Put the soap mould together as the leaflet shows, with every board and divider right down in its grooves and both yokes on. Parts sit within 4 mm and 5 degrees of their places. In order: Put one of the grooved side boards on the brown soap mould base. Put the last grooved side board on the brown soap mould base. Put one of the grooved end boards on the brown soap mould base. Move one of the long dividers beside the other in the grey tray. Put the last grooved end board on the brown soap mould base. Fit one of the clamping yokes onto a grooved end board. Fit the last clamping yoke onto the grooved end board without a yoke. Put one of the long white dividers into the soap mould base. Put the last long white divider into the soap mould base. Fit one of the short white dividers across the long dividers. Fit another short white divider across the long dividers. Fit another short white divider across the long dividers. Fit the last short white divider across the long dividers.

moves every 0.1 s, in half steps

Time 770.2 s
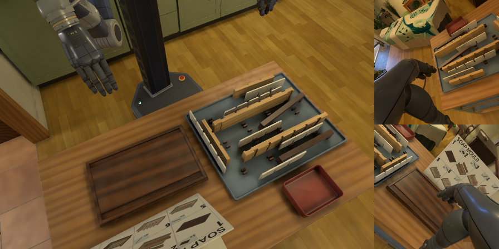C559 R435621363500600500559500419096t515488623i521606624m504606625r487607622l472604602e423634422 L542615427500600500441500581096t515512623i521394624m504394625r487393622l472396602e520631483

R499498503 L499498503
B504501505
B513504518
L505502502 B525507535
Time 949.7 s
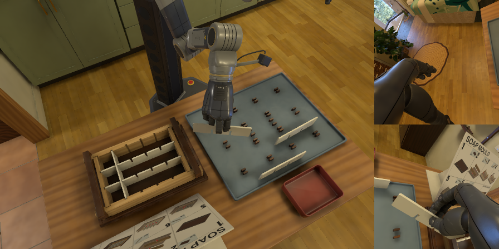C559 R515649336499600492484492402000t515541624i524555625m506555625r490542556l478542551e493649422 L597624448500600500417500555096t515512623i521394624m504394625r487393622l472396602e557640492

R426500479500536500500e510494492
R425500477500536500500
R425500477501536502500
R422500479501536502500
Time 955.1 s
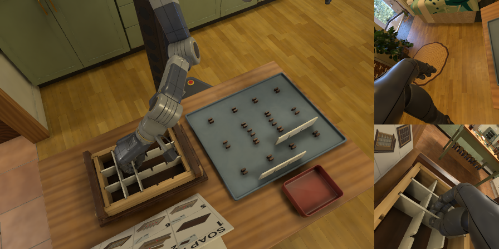C559 R451672316490599494409489459000t515541624i524554625m506554625r490543556l478542551e489644405 L597624448500600500417500555096t515512623i521394624m504394625r487393622l472396602e557640492

hold
R501500502
hold
hold
R499500503
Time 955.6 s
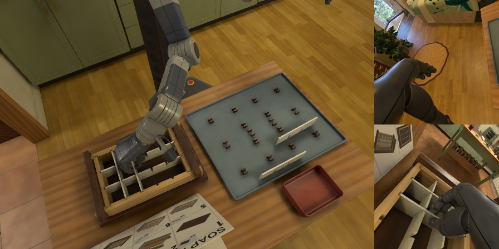C559 R451672316490599494409489459000t515541624i524554625m506554625r490543556l478542551e489644405 L597624448500600500417500555096t515512623i521394624m504394625r487393622l472396602e557640492

R499498503
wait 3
Rt502517494m500492496
Rt501508497i499495498m500496498
Rt500499500i500501500m500501500
Rt500498500i500502500m499502500
Rt500498500i500503500m500503500
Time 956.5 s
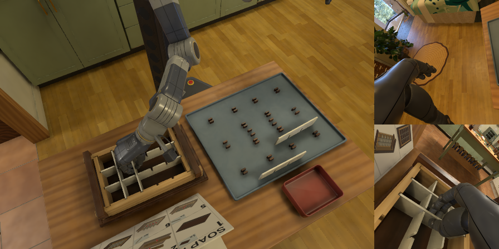C559 R451672316490599494409489459003t515538625i524556625m506556625r490543556l478542551e489644405 L597624447500600500417500555096t515512623i521394624m504394625r487393622l472396602e557640492

Rt500497500i500504500m500504500
Rt500495500i500505500m500505500r500499502l500499501
Ri500503500m500503500r500498506l501498505
Rr500499504l500499504
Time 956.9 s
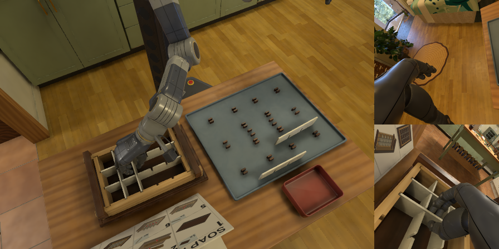C559 R451672316490599494409489459012t515534625i524561625m506561625r490541559l478540554e489644405 L597624447500600500417500555096t515512623i521394624m504394625r487393622l472396602e557640492

Rr500497504l501498504
Rr500498504l500499504
Rl501499504
Rl500501503
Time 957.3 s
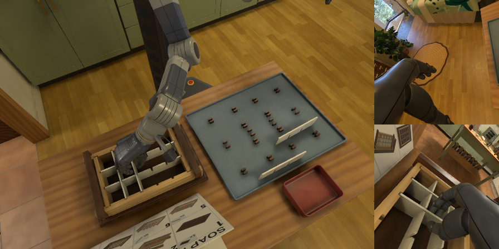C559 R451672316490599494409489459013t515533625i524561625m506561625r490539564l479539559e489644405 L597624447500600500417500555096t515512623i521394624m504394625r487393622l472396602e557640492

Rr500500502l500500502
Rr500501501
Rt500501500i500499500m500499500r500501501
R499484503r500501501
R500462504
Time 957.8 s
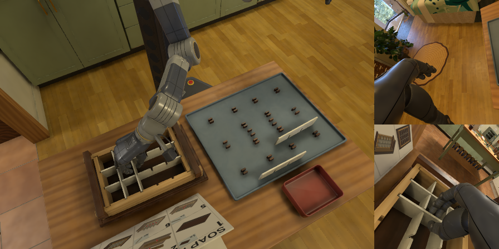C559 R451670316490599495409489459011t515534625i524560625m506560625r490540566l478539560e490644405 L597624447500600500417500555096t515512623i521394624m504394625r487393622l472396602e557640492

R504444505501496497500
R511434506501494497500
R540442513500486500500
R577458524500478500500
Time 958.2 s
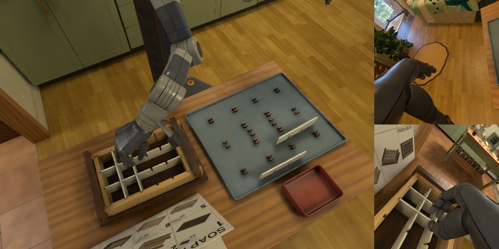C559 R457657317492599494413490452011t515534625i524560625m506560625r490540566l478539560e492642403 L597624447500600500417500555096t515512623i521394624m504394625r487393622l472396602e557640492

R597476529500472500500
R600488527500468500500
R600494527500468500500
R604494526502466499500
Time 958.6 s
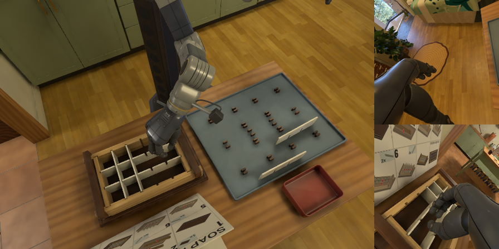C559 R480655323493599492427490432011t515534625i524560625m506560625r490540566l478539560e494645412 L597624448500600500417500555096t515512623i521394624m504394625r487393622l472396602e557640492

R604498526502464499500
R605500527502464499500
R601498529499464498500
R597496529499462498500
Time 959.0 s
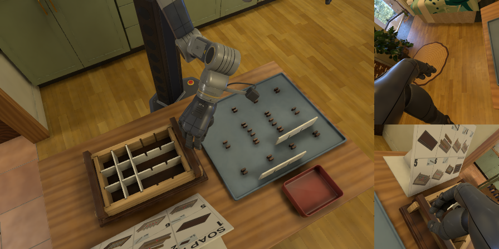C559 R503655328496599491449490415011t515534625i524560625m506560625r490540566l478539560e495647418 L597624448500600500417500555096t515512623i521394624m504394625r487393622l472396602e557640492

R596496527502462499500
R595496525502464499500
R595496525500464500500
R593498526499462498500
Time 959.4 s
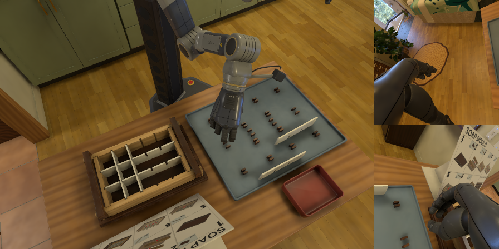C559 R525654334498600491475490404011t515534625i524560625m506560625r490540566l478539560e497647421 L597624448500600500417500555096t515512623i521394624m504394625r487393622l472396602e557640492

R594500528501462497500
R597500529502464499500
R599500530500464500500
R602500531500462500500
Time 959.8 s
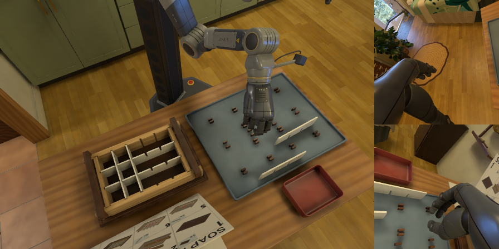C559 R547655340500600491503491400011t515534625i524560625m506560625r490540566l478539560e500646422 L597624448500600500417500555096t515512623i521394624m504394625r487393622l472396602e557640492

R601500529501464497500
R601496529501464497500
R600502525500466500500
R597512524500468500500
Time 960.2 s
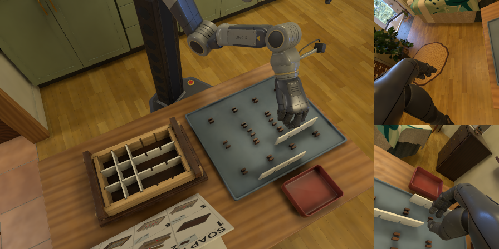C559 R569656345502600493529492405011t515534625i524560625m506560625r490540566l478539560e506642421 L597624448500600500417500555096t515512623i521394624m504394625r487393622l472396602e557640492

R585536523499470498500
R567560520499472498500
R539564514499480498500
R514552507499488498500
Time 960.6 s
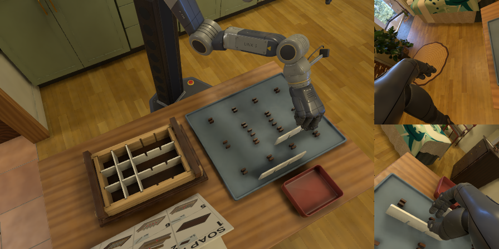C559 R582667349504600493546492412011t515534625i524560625m506560625r490540566l478539560e508641420 L598624448500600500417500555096t515512623i521394624m504394625r487393622l472396602e557640492

R499530503499494498500
R496512500
hold
hold
hold
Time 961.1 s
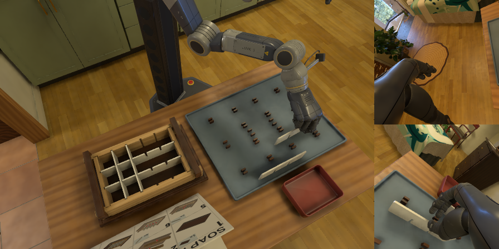C559 R582670349505600493547491412011t515534625i524560625m506560625r490540566l478539560e506642421 L597624448500600500417500555096t515512623i521394624m504394625r487393622l472396602e557640492

hold
R496498502
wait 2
R496508502501500502500
R497520503
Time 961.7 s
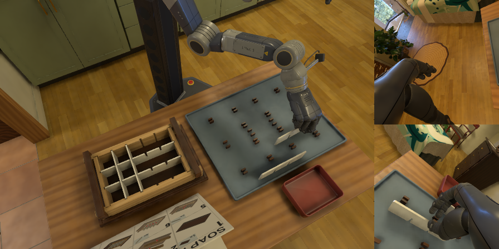C559 R582671349504600493547492412011t515534625i524560625m506560625r490540566l478539560e506642421 L597624448500600500417500555096t515512623i521394624m504394625r487393622l472396602e557640492

R499526503
R499526503
R497522503
R499514503
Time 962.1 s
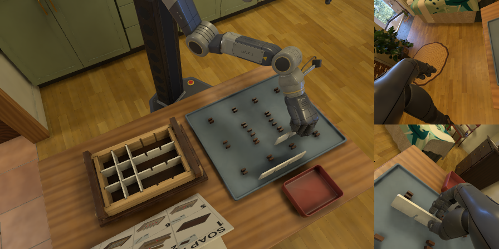C559 R582677349504600493547492412011t515534625i524560625m506560625r490540566l478539560e505643421 L597624448500600500417500555096t515512623i521394624m504394625r487393622l472396602e557640492

R499506503
hold
hold
hold
Rt500505500i500495500m500495500
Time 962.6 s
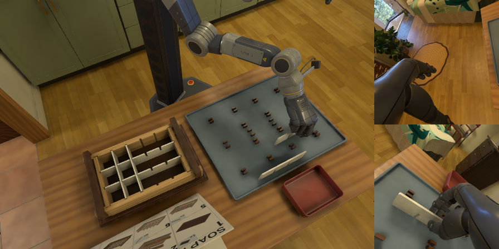C559 R582678349504600493547492412010t515534625i524560625m506560625r490540566l478539560e505643421 L597624448500600500417500555096t515512623i521394624m504394625r487393622l472396602e557640492

hold
Rt500505500i500495500m500495500
Rt500505500i500495500m500495500
Rt500502499i500497500m500499499
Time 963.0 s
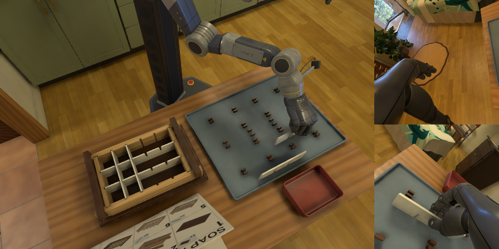C559 R582678349504600493547492412001t515538625i524554626m506554626r490540566l478539560e505643421 L597624448500600500417500555096t515512623i521394624m504394625r487393622l472396602e557640492

Rt501509496i499497498m500497497r500500499l501501499
Rt501517493i498494497m500494496r500500497l501500497
Rt502521491i498492496m499491495l501500497
Rt502519492i498491496m499491496r500500497l501500497
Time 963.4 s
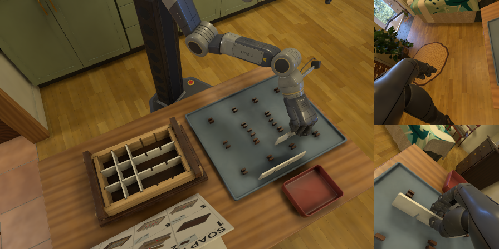C559 R582678349504600493547492412000t515540624i524554625m506555625r490540563l479539557e505643421 L597624448500600500417500555096t515512623i521394624m504394625r487393622l472396602e557640492

R498484501t502518493r500500497l501501497
R498462501
R498444501r500500497l500500498
R499436503l500500498
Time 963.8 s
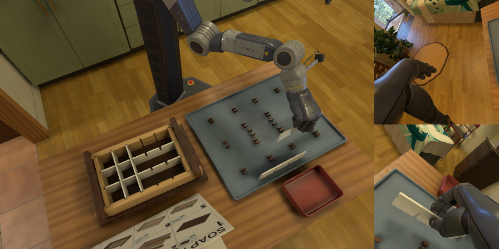C559 R582669349504600493547492412000t515540624i524554625m506554625r490540560l479540554e506642421 L597624448500600500417500555096t515512623i521394624m504394625r487393622l472396602e557640492

R494428500500506500500r500501497l500500498
R483416496500514500500
R459420491500524500500r500501498l500501498
R428438483500532500500
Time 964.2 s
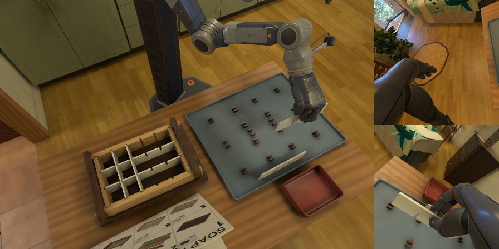C559 R576653348504600492535492407000t515540624i524554625m506554625r490541557l479540552e510639420 L598624448500600500417500555096t515512623i521394624m504394625r487393622l472396602e557640492

R404462478500534500500
R396484474501536502500r499501499l500501499e485512506
R397496476501538502500
R400502479500538500500
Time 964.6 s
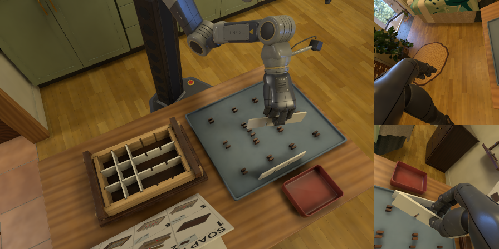C559 R554649342501600492508492401000t515540624i524554625m506554625r490542556l478541551e506642421 L597624448500600500417500555096t515512623i521394624m504394625r487393622l472396602e557640492

R402502478500538500500
R405500479501538502500
R405498479501538502500
R405500479501538502500
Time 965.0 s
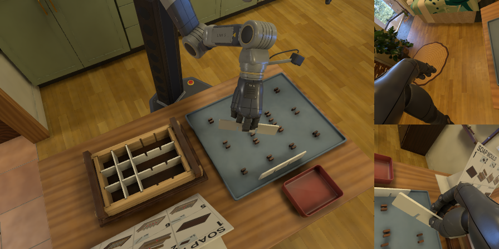C559 R533649337499600492479492402000t515540624i524554625m506554625r490542556l478542551e502644421 L597624448500600500417500555096t515512623i521394624m504394625r487393622l472396602e557640492

R407500480500538500500
R409500480500536500500
R409500480499536503500
R407500480499538503500
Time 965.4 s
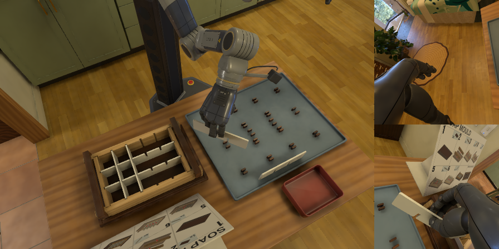C559 R512650333496600493453492412000t515540624i524554625m506554625r490542556l478542551e499645419 L597624448500600500417500555096t515512623i521394624m504394625r487393622l472396602e557640492

R408498482500538500500
R407498480500538500500
R406500479501536502500
R403500480501536502500
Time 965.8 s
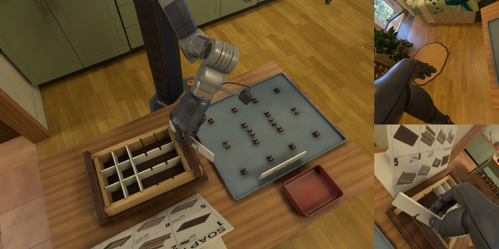C559 R492650328494600495430492429000t515540624i524554625m506554625r490542556l478542551e498644414 L597624448500600500417500555096t515512623i521394624m504394625r487393622l472396602e557640492

R400500479498536501500
R397500478498536501500
R399506477500534500500
R404516478500532500500
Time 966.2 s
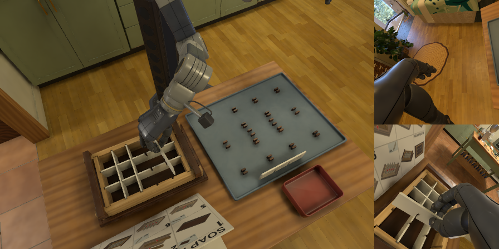C559 R469651322493600496414492450000t515540624i524554625m506554625r490542556l478542551e497642407 L597624448500600500417500555096t515512623i521394624m504394625r487393622l472396602e557640492

R426526483499524503500
R460532493499514503500
R487526499498506501500
R497512503
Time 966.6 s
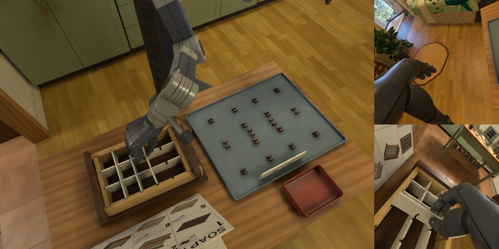C559 R462658320492600496409492459000t515540624i524554625m506554625r490542556l478542551e494642404 L597624447500600500417500555096t515512623i521394624m504394625r487393622l472396602e557640492

hold
hold
hold
R499498503500502500500
hold
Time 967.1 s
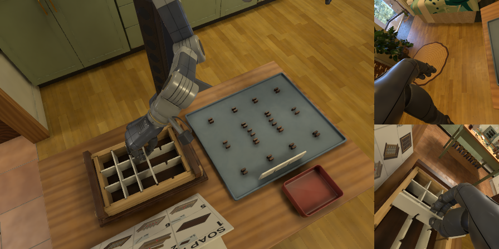C559 R461658321492600496409491459000t515540624i524554625m506554625r490542556l478542551e494642405 L597624447500600500417500555096t515512623i521394624m504394625r487393622l472396602e557640492

R499498503497500497500
R499500503494502496500
R499504503495502498500
R498508501
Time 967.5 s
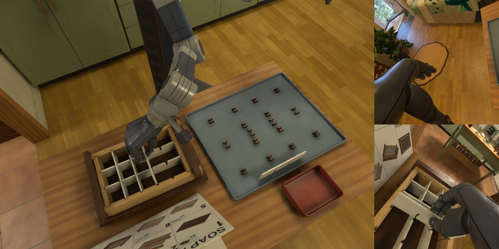C559 R461658320494600494408492461000t515540624i524554625m506554625r490542556l478542551e494643406 L597624447500600500417500555096t515512623i521394624m504394625r487393622l472396602e557640492

R497508503
R497506508
R498506510
R499508507
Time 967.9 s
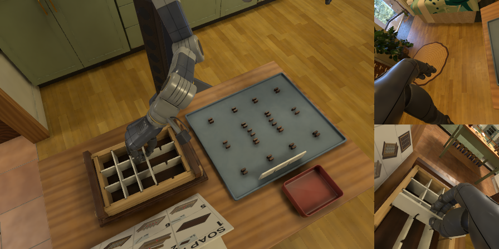C559 R461661321494600493408492461000t515540624i524554625m506554625r490542556l478542551e493644407 L597624447500600500417500555096t515512623i521394624m504394625r487393622l472396602e557640492

R499510503
R500510500503500501500
R500508500505500502500
R501506497
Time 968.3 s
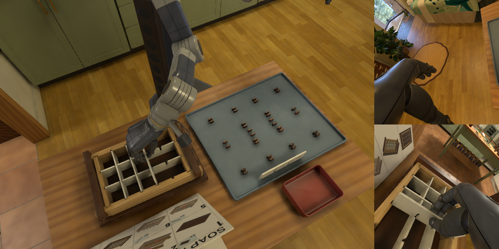C559 R461663321493600495409492460000t515540624i524554625m506554625r490542556l478542551e493644407 L597624447500600500417500555096t515512623i521394624m504394625r487393622l472396602e557640492

R501508497503500501500
R500508500503500501500
R498508501503500501500
R499508503
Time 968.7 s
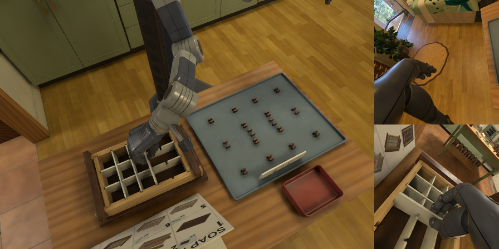C559 R461665320492600498409492460000t515540624i524554625m506554625r490542556l478542551e493643406 L597624447500600500417500555096t515512623i521394624m504394625r487393622l472396602e557640492

R499510503
R499510503
R497510503
R497510503
